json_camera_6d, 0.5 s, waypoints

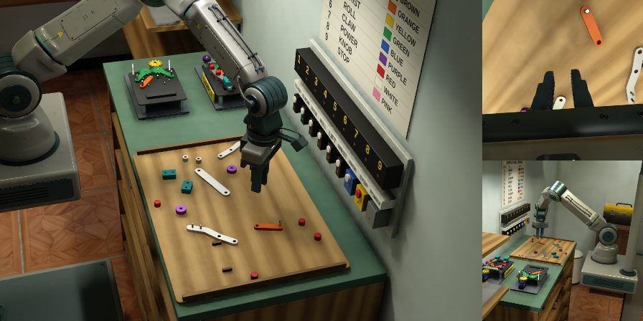R 40 49 1520, -4 79 61, -44 53 -72, 21. Base. Camera 1038, 3 -80 -60
{"arm": {"position": [0.040, 0.049, 1.520], "rotation": [0.896, 0.298, -0.329, -0.442, 0.530, -0.724], "gripper": 0.021}, "base": [0.000, 0.000, 0.000]}

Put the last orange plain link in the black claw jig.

{"arm": {"position": [0.086, 0.114, 1.487], "rotation": [0.930, 0.245, -0.275, -0.367, 0.554, -0.747], "gripper": 0.021}, "base": [0.000, 0.000, 0.000]}
